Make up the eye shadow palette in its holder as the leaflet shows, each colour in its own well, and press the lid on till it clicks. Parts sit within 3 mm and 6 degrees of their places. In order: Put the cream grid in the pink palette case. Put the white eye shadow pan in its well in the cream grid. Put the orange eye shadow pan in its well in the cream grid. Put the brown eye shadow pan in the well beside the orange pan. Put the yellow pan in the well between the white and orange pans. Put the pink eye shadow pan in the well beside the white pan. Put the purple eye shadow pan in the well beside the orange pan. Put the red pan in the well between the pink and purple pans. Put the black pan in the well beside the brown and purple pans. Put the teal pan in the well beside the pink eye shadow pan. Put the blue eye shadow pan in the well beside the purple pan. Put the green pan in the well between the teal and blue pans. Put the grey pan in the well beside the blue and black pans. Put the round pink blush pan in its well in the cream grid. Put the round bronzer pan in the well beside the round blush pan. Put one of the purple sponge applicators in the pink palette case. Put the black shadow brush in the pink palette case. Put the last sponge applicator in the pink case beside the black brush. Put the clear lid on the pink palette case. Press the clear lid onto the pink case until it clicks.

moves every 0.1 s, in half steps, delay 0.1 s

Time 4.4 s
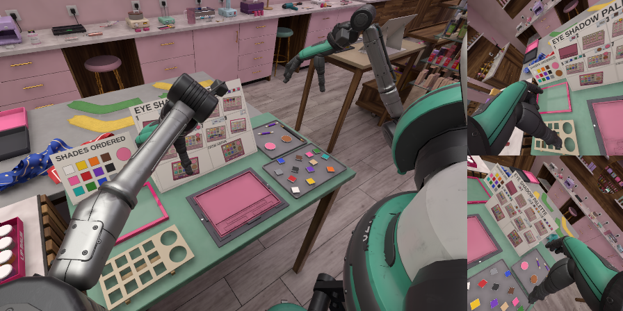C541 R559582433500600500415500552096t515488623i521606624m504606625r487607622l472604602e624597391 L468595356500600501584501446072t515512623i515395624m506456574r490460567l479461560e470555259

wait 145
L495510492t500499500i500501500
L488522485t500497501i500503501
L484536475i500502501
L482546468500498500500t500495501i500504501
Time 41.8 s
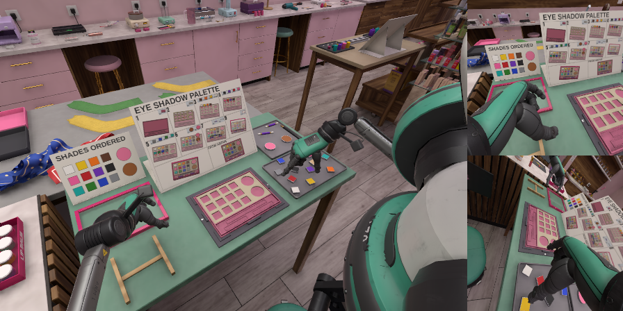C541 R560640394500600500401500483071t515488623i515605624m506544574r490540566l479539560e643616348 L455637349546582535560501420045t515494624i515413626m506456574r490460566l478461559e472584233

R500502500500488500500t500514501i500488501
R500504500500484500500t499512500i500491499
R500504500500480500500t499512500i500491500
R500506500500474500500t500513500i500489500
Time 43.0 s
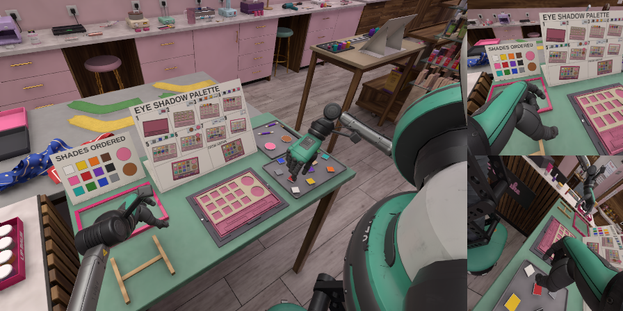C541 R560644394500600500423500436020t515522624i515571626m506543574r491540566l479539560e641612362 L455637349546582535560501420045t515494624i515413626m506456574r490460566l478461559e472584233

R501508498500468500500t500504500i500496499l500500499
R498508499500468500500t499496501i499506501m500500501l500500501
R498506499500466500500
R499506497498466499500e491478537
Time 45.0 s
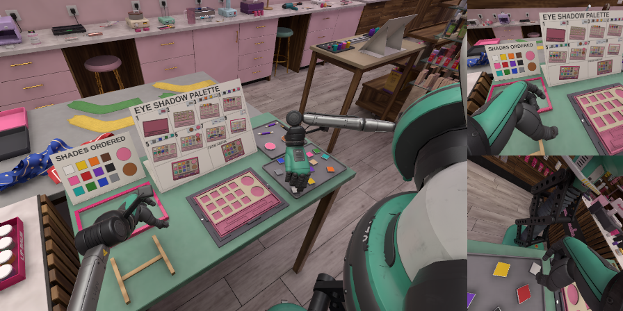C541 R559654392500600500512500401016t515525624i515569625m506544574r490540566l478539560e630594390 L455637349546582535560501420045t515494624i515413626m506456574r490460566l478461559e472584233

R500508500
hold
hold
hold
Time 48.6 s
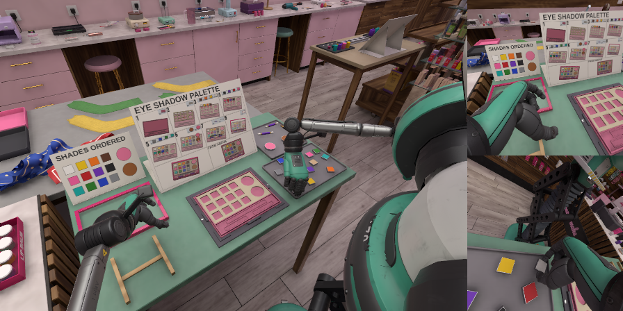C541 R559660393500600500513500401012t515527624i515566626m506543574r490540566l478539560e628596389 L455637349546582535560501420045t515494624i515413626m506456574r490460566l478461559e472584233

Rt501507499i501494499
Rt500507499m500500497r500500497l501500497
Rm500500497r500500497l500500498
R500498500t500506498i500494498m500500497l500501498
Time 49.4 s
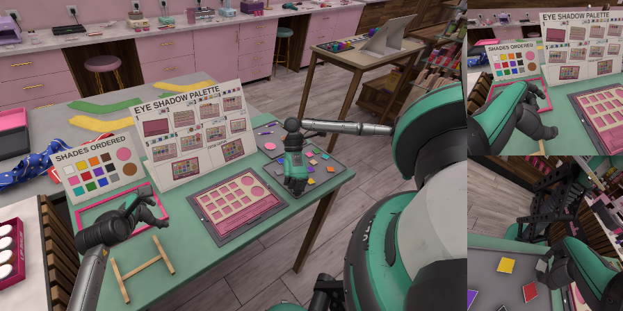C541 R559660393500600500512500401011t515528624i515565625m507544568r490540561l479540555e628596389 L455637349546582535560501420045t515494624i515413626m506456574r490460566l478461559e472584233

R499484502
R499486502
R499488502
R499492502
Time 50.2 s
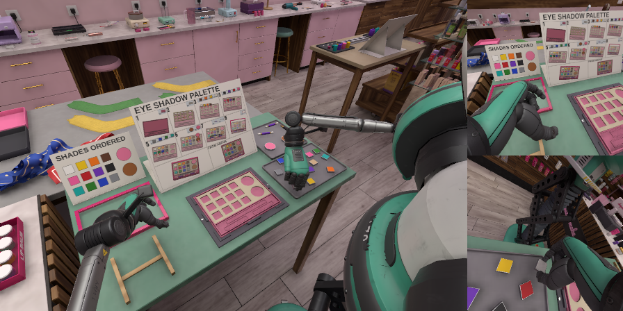C541 R559655394500600500513500401011t515528624i515565625m507544566r490541559l478540553e629594390 L455637349546582535560501420045t515494624i515413626m506456574r490460566l478461559e472584233

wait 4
R492496499500502500500
R484492498500506500500
R475490498500510500500
R470488495500514500500
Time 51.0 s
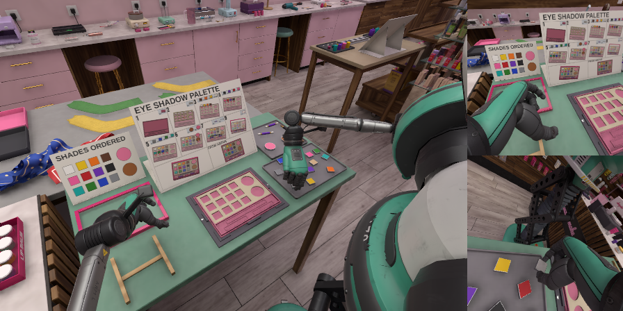C541 R557654394500600500511500401011t515528624i515565625m507544566r490541559l478540553e628595390 L455637349546582535560501420045t515494624i515413626m506456574r490460566l478461559e472584233

R460486494500520500500
R450488492499524502500
R438494490499526502500
R428498489500530500500
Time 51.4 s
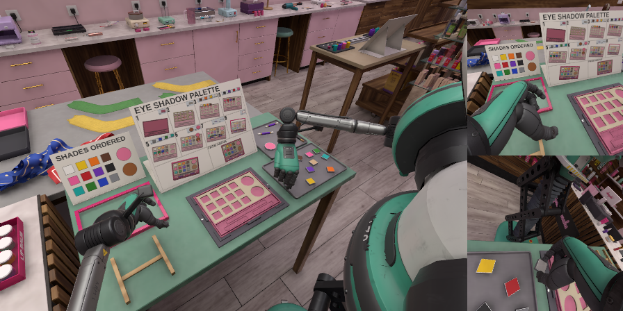C541 R549652392500600500497500400011t515528624i515565625m507544566r490541559l478540553e624598390 L455637349546582535560501420045t515494624i515413626m506456574r490460566l478461559e472584233

R423500485500532500500
R423500485500534500500
R422500487501534503500
R421498489501534503500
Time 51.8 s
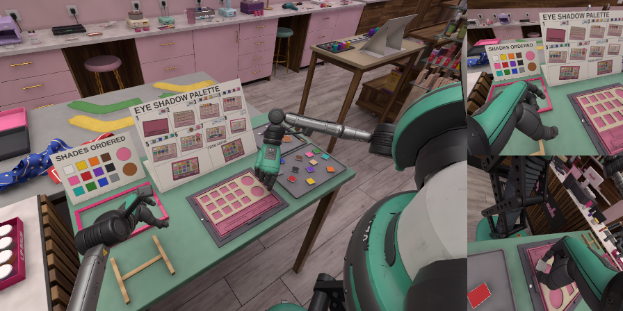C541 R534652390501600500475500403011t515528624i515565625m507544566r490541559l478540553e615604388 L455637349546582535560501420045t515494624i515413626m506456574r490460566l478461559e472584233

R420498486500532500500
R418498485500532500500
R420500486501534503500
R422500487501534503500
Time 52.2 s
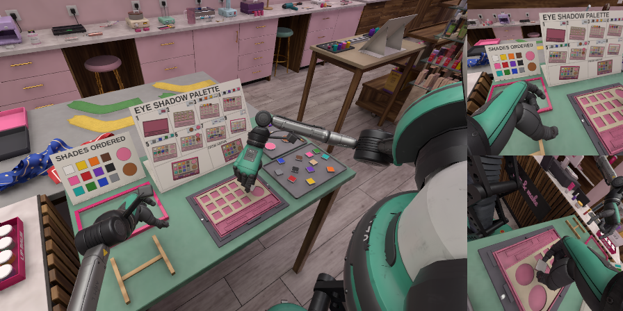C541 R517651387501600499454500411011t515528624i515565625m507544566r490541559l478540553e604609386 L455637349546582535560501420045t515494624i515413626m506456574r490460566l478461559e472584233

R423500485502534501500
R422498487502534501500
R428498487501532503500
R436500490501528503500
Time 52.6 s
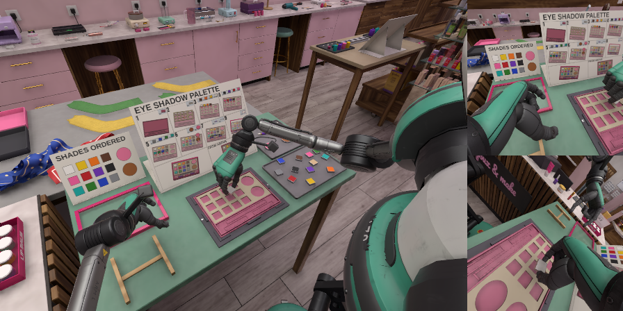C541 R501651384501600500433500425011t515528624i515565625m507544566r490541559l478540553e594612384 L455637349546582535560501420045t515494624i515413626m506456574r490460566l478461559e472584233

R444502490502524501500
R450502492502522501500
R458506493499518502500
R469512493499514502500
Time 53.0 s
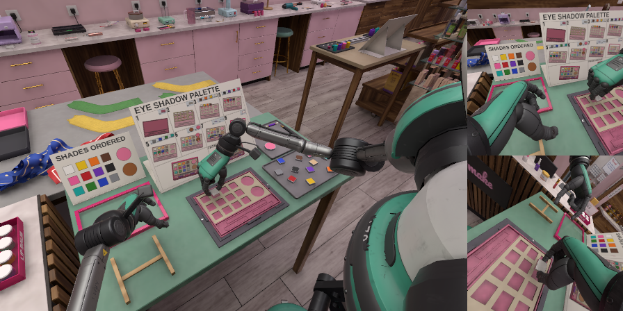C541 R489652382500600500421500439011t515528624i515565625m507544566r490541559l478540553e586613381 L455637349546582535560501420045t515494624i515413626m506456574r490460566l478461559e472584233

R477518494
R484520496502504501500
R490518498
R494514498
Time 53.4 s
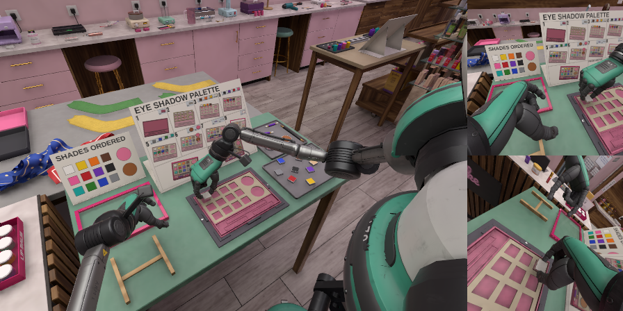C541 R483655381500600500417500444011t515528624i515565625m507544566r490541559l478540553e582614379 L455637349546582535560501420045t515494624i515413626m506456574r490460566l478461559e472584233

R496506499
hold
hold
hold
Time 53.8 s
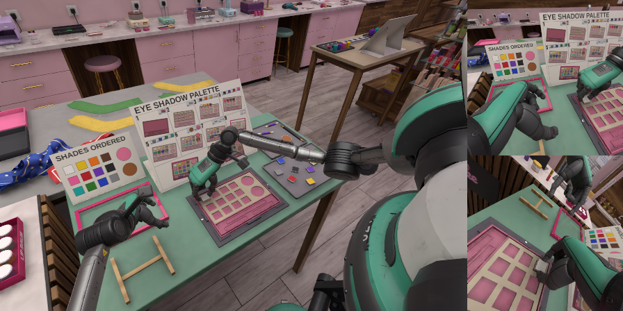C541 R482657381500600500417500444011t515528624i515565625m507544566r490541559l478540553e582614378 L455637349546582535560501420045t515494624i515413626m506456574r490460566l478461559e472584233

hold
R502500501
R502502501
hold
R499502502
R499502502500502500500
R500502500
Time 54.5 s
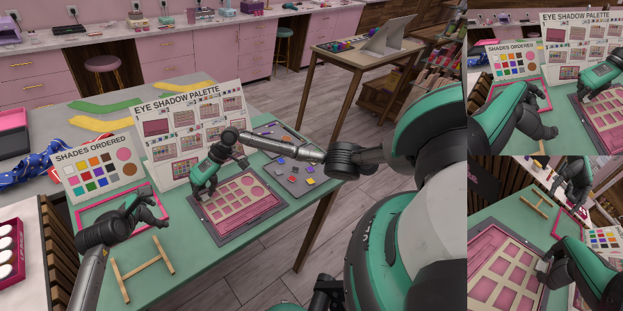C541 R482657381500600500417500444011t515528624i515565625m507544566r490541559l478540553e582614378 L455637349546582535560501420045t515494624i515413626m506456574r490460566l478461559e472584233

R500502500
hold
R500500500
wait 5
Rt500505499i500496499r500501499
Rt500502500i500498500r500501500
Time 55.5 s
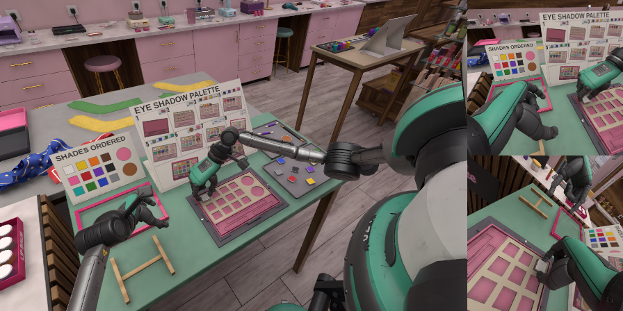C541 R482657381500600500416500445011t515528624i515565625m507544566r490541559l478540553e582614378 L455637349546582535560501420045t515494624i515413626m506456574r490460566l478461559e472584233

Rt500499500i500501500r500499500
Rt500499500r500499500
Rt500499500i500502500
Rt500498500i500503500
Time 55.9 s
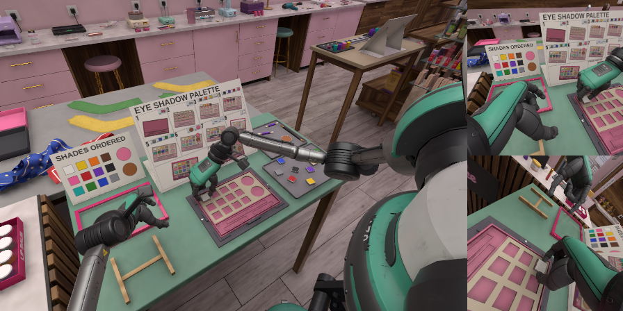C541 R482657381500600500416500445013t515526624i515565625m507544566r490541559l478540553e582614378 L455637349546582535560501420045t515494624i515413626m506456574r490460566l478461559e472584233

hold
Ri500504500
hold
Ri499504501
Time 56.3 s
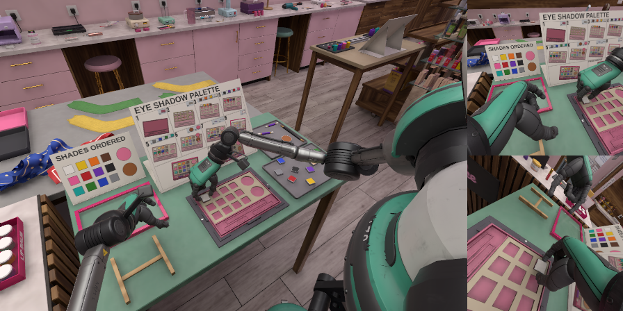C541 R482657381500600500416500445015t515524624i515566625m507544566r490541559l478540553e582614378 L455637349546582535560501420045t515494624i515413626m506456574r490460566l478461559e472584233

hold
Ri499504501
Ri499505501
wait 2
Rt500505500i500498501m500500508r500500507l501499506
Ri500497500
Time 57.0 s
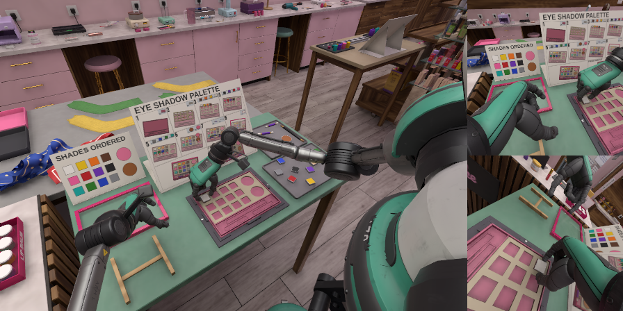C541 R482657381500600500416500445016t515524624i515567625m507544566r490541559l478540553e582614378 L455637349546582535560501420045t515494624i515413626m506456574r490460566l478461559e472584233

Rt500505500i500495500
Rt500501500i500498500
Rt501504499i501495499m500500499r500500499l500500499
Rm500500497r500500497l500500498
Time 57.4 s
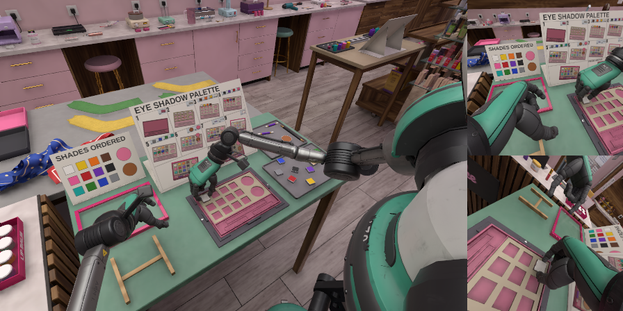C541 R482657381500600500416500445012t515527625i515565626m507544574r490541566l479539559e582614378 L455637349546582535560501420045t515494624i515413626m506456574r490460566l478461559e472584233

Rt500506499i501494499l500500497
Rm500500497r500500497
Rm500500497l500501498
Rr500501498
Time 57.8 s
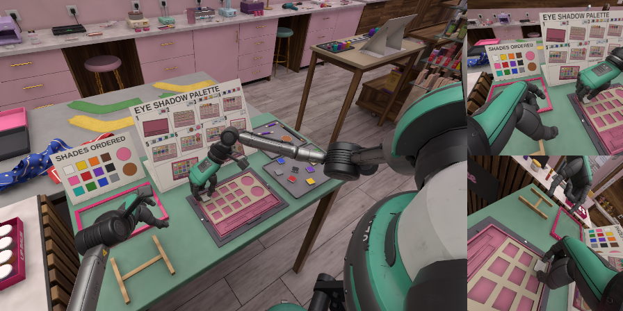C541 R482657381500600500416500445009t515529624i516563626m507544571r490541563l479539557e582614378 L455637349546582535560501420045t515494624i515413626m506456574r490460566l478461559e472584233

hold
hold
R503502499
hold
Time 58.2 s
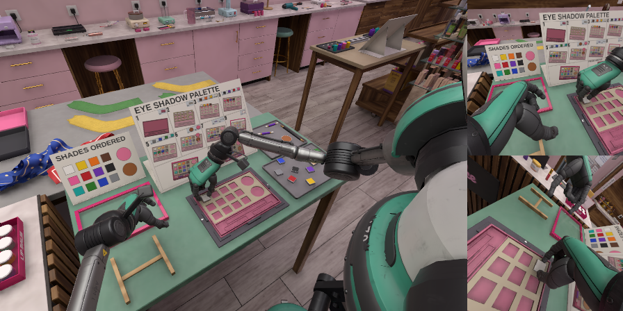C541 R482657381500600500416500445008t515530624i516563626m507544569r490541561l479540555e582614378 L455637349546582535560501420045t515494624i515413626m506456574r490460566l478461559e472584233

hold
hold
Rt501499500i500499499m500500502r500499501l500499501
Rt500495500i499504499m500499503r500498503l500499503
Rt500494501i499506500m499500505r500498504l500499504
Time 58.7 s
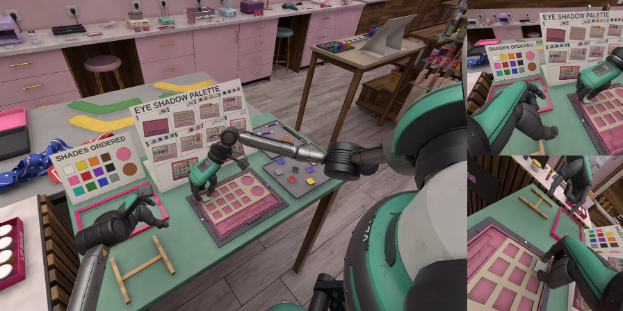C541 R482657381500600500416500445008t515531624i515563625m507544570r490541562l479540556e582614378 L455637349546582535560501420045t515494624i515413626m506456574r490460566l478461559e472584233

Rt500494500m499500503
Rt500496500m500500502r500500502
Rt500498500i500504500m500500501r500501501
Rt501500500
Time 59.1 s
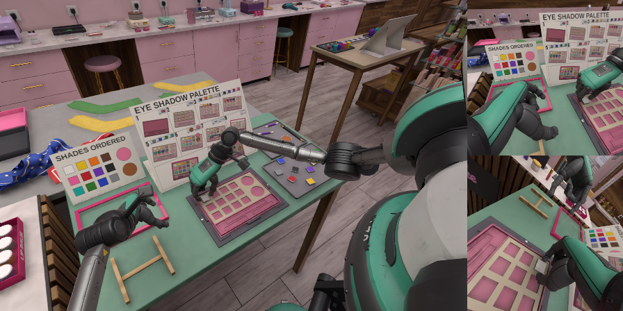C541 R482657381500600500416500445015t515524624i515567625m506543574r490539565l479539559e582614378 L455637349546582535560501420045t515494624i515413626m506456574r490460566l478461559e472584233

hold
Rt500501500i499504501
Ri500505501
hold
Ri499505501
Ri499506501
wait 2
R501490498
R503482499i499507501
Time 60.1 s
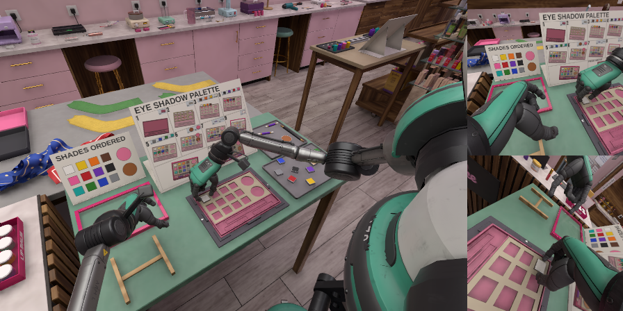C541 R483657381500600500416500445016t515525624i515568625m506543574r490540566l479539559e582614378 L455637349546582535560501420045t515494624i515413626m506456574r490460566l478461559e472584233

R511478504500502500500
R524480509500504500500i500498500
R546488514500506500500i500496499
R563496521500508500500
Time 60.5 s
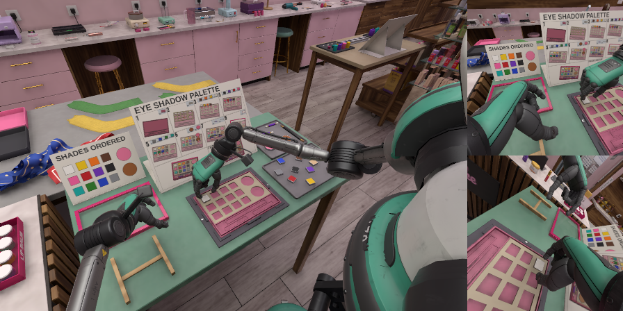C541 R486653382500600500415500447018t515525624i515572626m506543574r490540566l479539559e585614379 L455637349546582535560501420045t515494624i515413626m506456574r490460566l478461559e472584233

R576500525500510500500
R585498529500512500500i500499500
R591498531498514499500
R595496532498514499500t500499500
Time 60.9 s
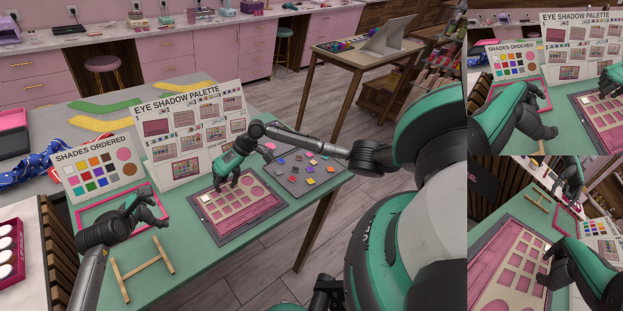C541 R502653388499600501411499454017t515525624i515570625m506543574r490540566l479539559e601614381 L455637349546582535560501420045t515494624i515413626m506456574r490460566l478461559e472584233

R595498530498514499500
R597498531501512498500
R597500531501512498500e591470488
R597500531501514498500e587472478
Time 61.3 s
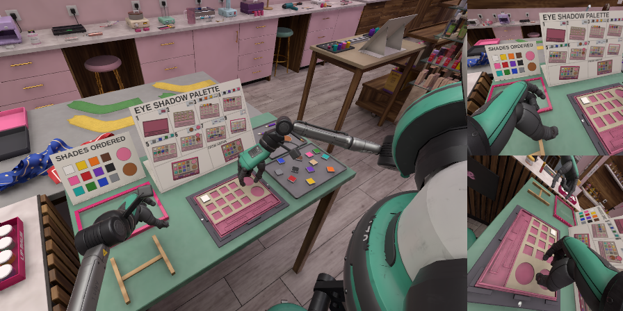C541 R522652394499600501407499462018t515524624i515570625m506543574r490540566l479539559e621609382 L455637349546582535560501420045t515494624i515413626m506456574r490460566l478461559e472584233

R594502529498514499500
R592502529498514499500
R592502529501512498500
R594504529501514498500t500499500i500501500
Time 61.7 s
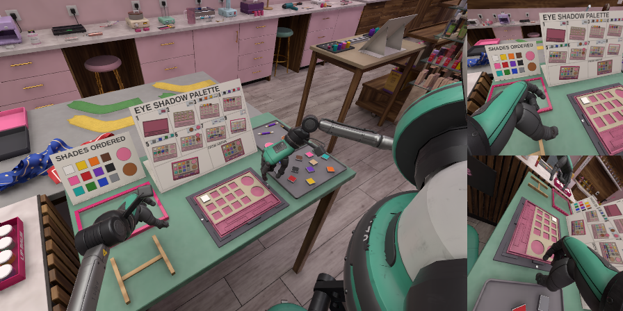C541 R539652400499600500404499471018t515524624i515570625m506543574r490540566l479539559e638604376 L455637349546582535560501420045t515494624i515413626m506456574r490460566l478461559e472584233

R595504530499514497500
R597504531499514497500
R597502531499514497500
R597502531500514500500
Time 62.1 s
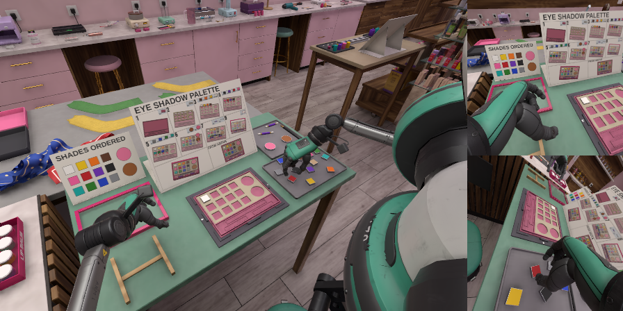C541 R561653407499600500402499481019t515523624i515571625m506543574r490540566l479539559e650601365 L455637349546582535560501420045t515494624i515413626m506456574r490460566l478461559e472584233

R595500532500514500500
R593500531499514497500
R587498529499512497500
R582498527499512497500
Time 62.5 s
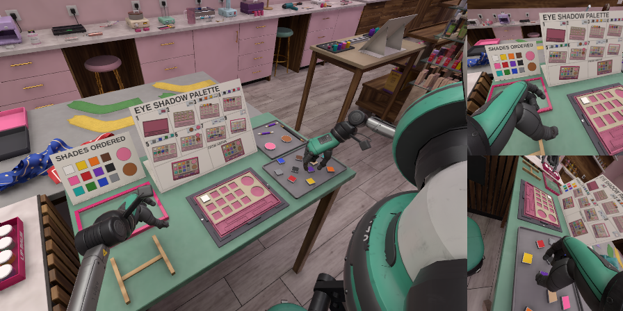C541 R581652413499600500400499491019t515523624i515571625m506543574r490540566l479539559e656600354 L455637349546582535560501420045t515494624i515413626m506456574r490460566l478461559e472584233

R572500524500510500500
R565502521500508500500
R553504517501508498500
R541508515501506498500
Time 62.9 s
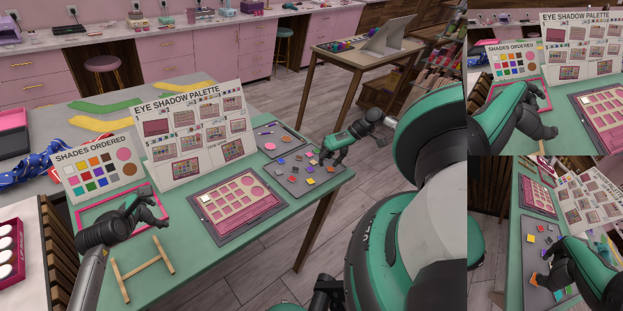C541 R595652418499600500400499498019t515523624i515571625m506543574r490540566l479539559e658599349 L455637349546582535560501420045t515494624i515413626m506456574r490460566l478461559e472584233

R526516509
R513522505498502499500
R504522501
R500516500
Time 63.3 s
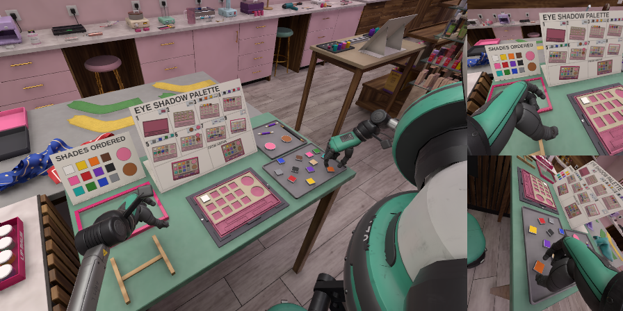C541 R600656420500600500400500501019t515523624i515571625m506543574r490540566l479539559e659599347 L455637349546582535560501420045t515494624i515413626m506456574r490460566l478461559e472584233

R498508499
hold
R500500500
hold
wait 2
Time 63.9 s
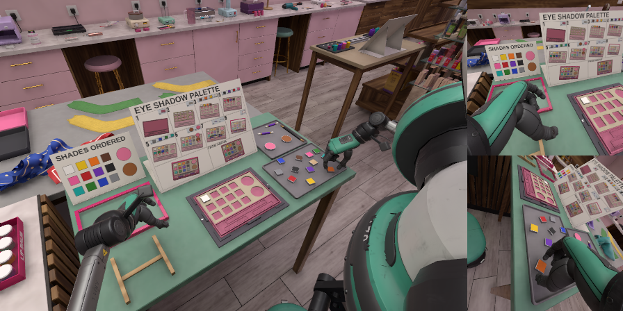C541 R600658420500600500400500501019t515523624i515571625m506543574r490540566l479539559e658600348 L455637349546582535560501420045t515494624i515413626m506456574r490460566l478461559e472584233

R497500501
R497502503
R497502503
R497504503502498501500
R497504503
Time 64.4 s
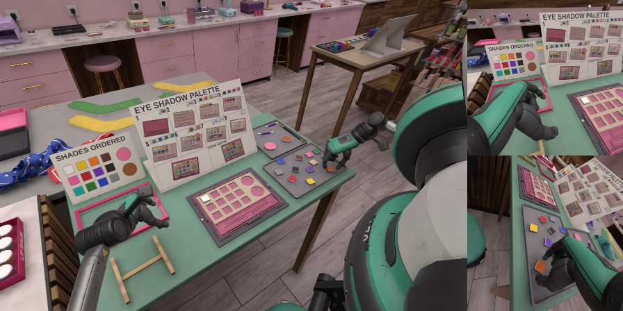C541 R599658420500600500400500500019t515523624i515571625m506543574r490540566l479539559e658600348 L455637349546582535560501420045t515494624i515413626m506456574r490460566l478461559e472584233

R497506501
R499506502
R500508500
R498508499
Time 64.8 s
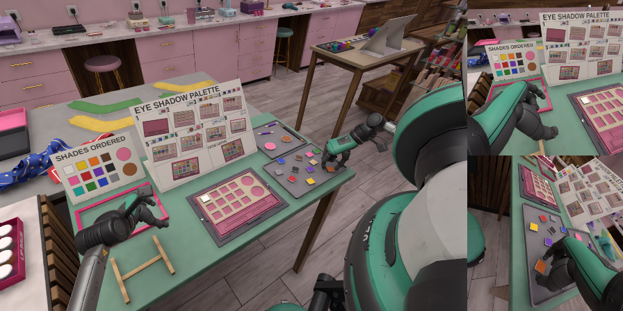C541 R599659421500600501400500500019t515523624i515571625m506543574r490540566l479539559e657600349 L455637349546582535560501420045t515494624i515413626m506456574r490460566l478461559e472584233

R498506499
R500500500
hold
hold
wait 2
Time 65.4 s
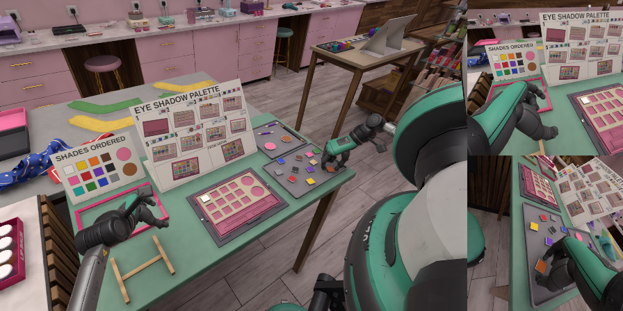C541 R599660421500600501400500500019t515523624i515571625m506543574r490540566l479539559e657601349 L455637349546582535560501420045t515494624i515413626m506456574r490460566l478461559e472584233

hold
Rt501501500
Rt500505500i500496500
hold
Rt500505500i500495500
Rt500505500i500495500
Ri500495500
Rt500501500i500499500
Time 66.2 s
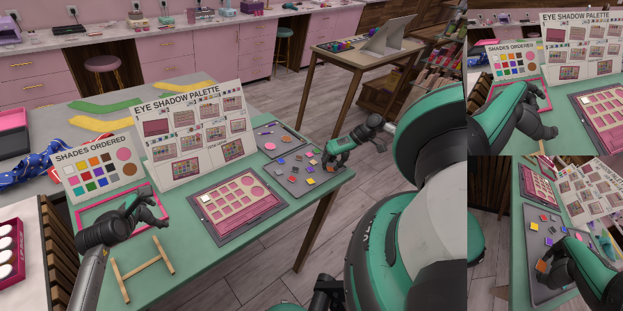C541 R599660421500600501400500500012t515527625i515566626m506543574r490540566l479539559e657601349 L455637349546582535560501420045t515494624i515413626m506456574r490460566l478461559e472584233

R500500500t501505498i501495498m500500499r500500499l500500499
R500496500t501506498m500500497r500500497l500500497
R500486500t501507498i501493498
R500476500t500507499i500494499m500500497r500500497l501500497
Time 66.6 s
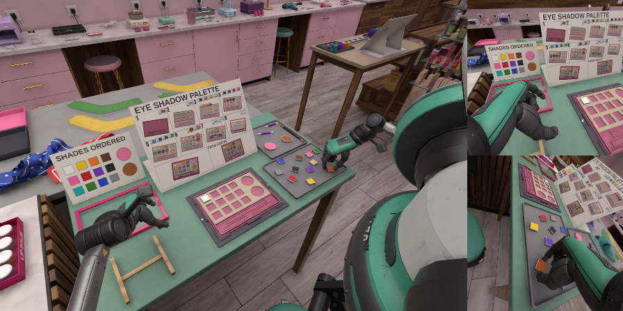C541 R599659421500600500400500500011t515528624i516565625m506543572r490540564l479539558e657601349 L455637349546582535560501420045t515494624i515413626m506456574r490460566l478461559e472584233

R501468498m500500497r500500497l501501498
R489468496498498499500m500500497l500501498
R476476491498494499500
R453484487500492500500m500500498r500501498l500501499
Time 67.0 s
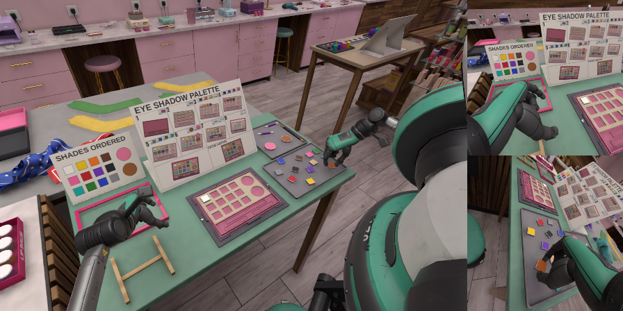C541 R597653420500600500400500499011t515529624i515565625m506543569r490540561l479540555e658599349 L455637349546582535560501420045t515494624i515413626m506456574r490460566l478461559e472584233

R438492484500490500500
R422496480500486500500
R415498476500484500500
R410498474500484500500
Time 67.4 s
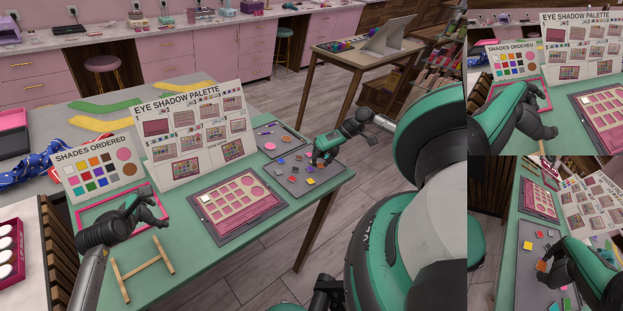C541 R584652416500600500400500490011t515529624i515566625m506543567r490541559l479541554e656600353 L455637349546582535560501420045t515494624i515413626m506456574r490460566l478461559e472584233

R408500473499486502500
R407500475501484503500
R410498474502484501500
R410496474500484500500e466496560
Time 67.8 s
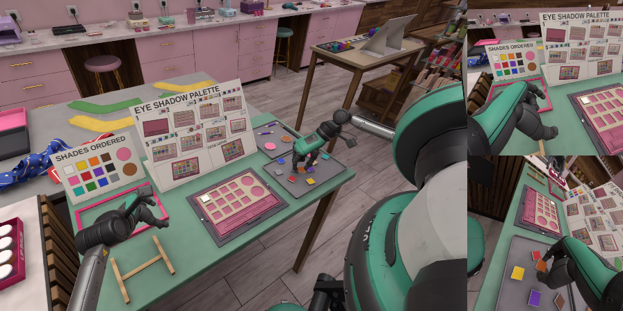C541 R567652412500600500402500480011t515529624i515566625m506543567r490541559l479541554e651601363 L455637349546582535560501420045t515494624i515413626m506456574r490460566l478461559e472584233

R409494476499484502500
R409494476499484502500
R411494476499486502500
R411498474499486502500
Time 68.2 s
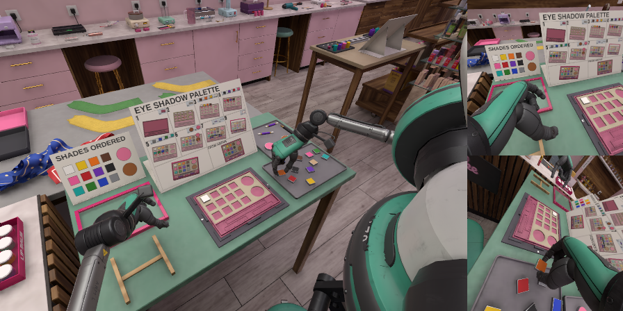C541 R546651406501600500405501468011t515529624i515565625m506543567r490541559l479541554e643600375 L455637349546582535560501420045t515494624i515413626m506456574r490460566l478461559e472584233

R408498473501484503500
R408498473501484503500
R411498476499484502500
R415498476499486502500
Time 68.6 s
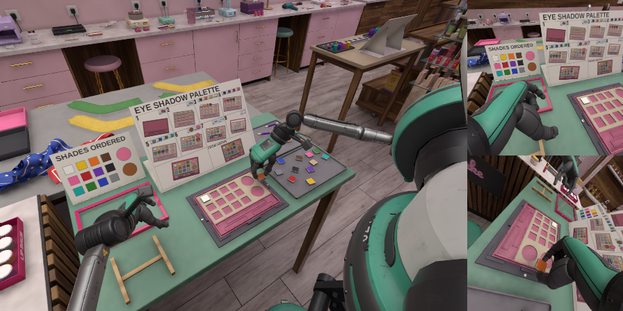C541 R527651400500600500410501457011t515529624i515565625m506543567r490541559l479541554e628602384 L455637349546582535560501420045t515494624i515413626m506456574r490460566l478461559e472584233

R417500476499486502500
R423498477499488502500
R432496477499488502500
R439496480501490503500
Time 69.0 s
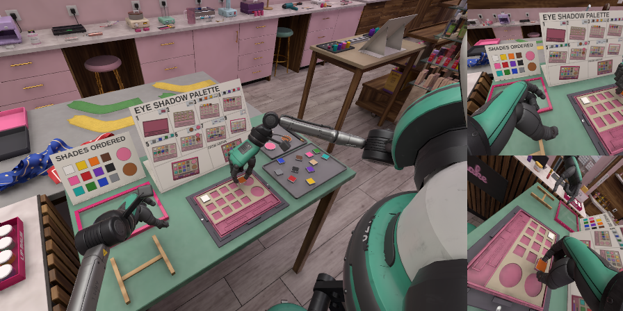C541 R511651396500600499414500449011t515529624i515565625m506543567r490541559l479541554e611608386 L455637349546582535560501420045t515494624i515413626m506456574r490460566l478461559e472584233

R442498483502490501500
R453504487502492501500
R465510490500494500500
R481516495
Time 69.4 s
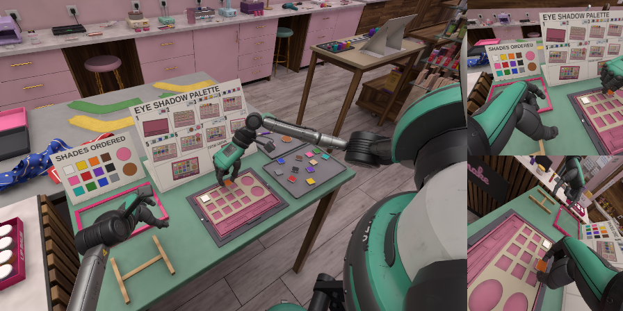C541 R500652392500600500418500443011t515529624i515565625m506543567r490541559l479541554e599610386 L455637349546582535560501420045t515494624i515413626m506456574r490460566l478461559e472584233

R492520499
R498520499
R503516499
R502508501
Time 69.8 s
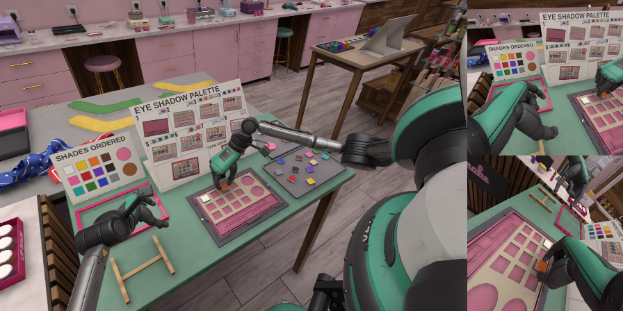C541 R498656392500600500418500443011t515529624i515565625m506543567r490541559l479541554e596611385 L455637349546582535560501420045t515494624i515413626m506456574r490460566l478461559e472584233

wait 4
R500500500
hold
hold
R498502499
R496504499500502500500
